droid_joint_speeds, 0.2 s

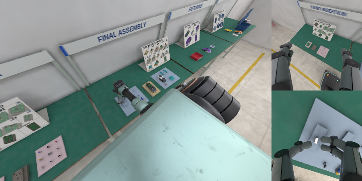R joints 14 -1 74 -1 -89 65, 494 -229 38, 0 0 -100, 42 -91 0, 20, tips 0 -20 129, 12 17 130, -12 17 130. L joints 54 146 142 -60 71 -39, 306 378 700, 63 38 -68, 39 -91 -14, 126, tips 0 75 145, 12 -74 147, -12 -74 147. Torso joints 872. Base. Head -42 56. Camera 105 -47 814, 42 -38 -83, -67 -74 0

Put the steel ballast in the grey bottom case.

[0.01, 0.00, -0.16, 0.00, 0.14, 0.00, 0.85, 0.000, 0.005, -0.006, 0.000, 0.003, -0.002, 0.000, -0.001, -0.006, 0.00, 0.00, 0.00, 0.00, 0.00, 0.00, 0.00, 0.000, 0.000, 0.000, 0.000, 0.000, 0.000, 0.000, 0.000, 0.000, 0.000, 0.000, 0.000, 0.00, 0.00, 0.00]
